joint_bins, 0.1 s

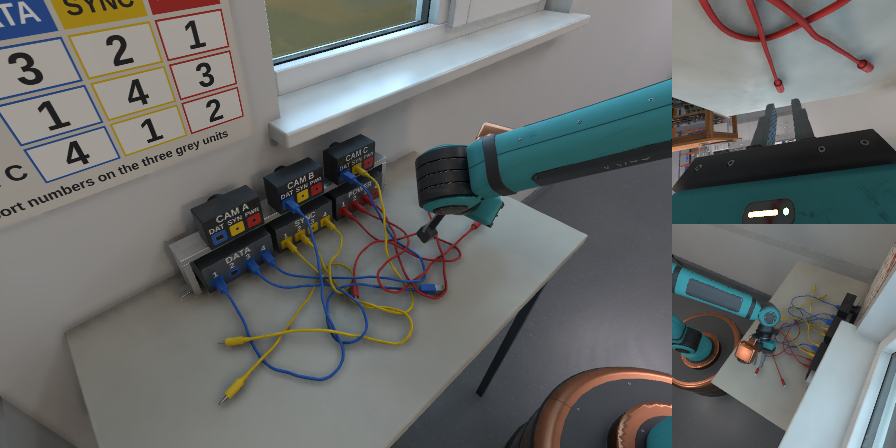R joints -41 1 122 135 -78 -55, 535 213 56, 30 -65 -70, 91 42 1, 22. Camera 131 655 506, 70 -26 -66, -37 -93 -3

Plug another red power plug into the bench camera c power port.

128 128 128 128 128 128 51
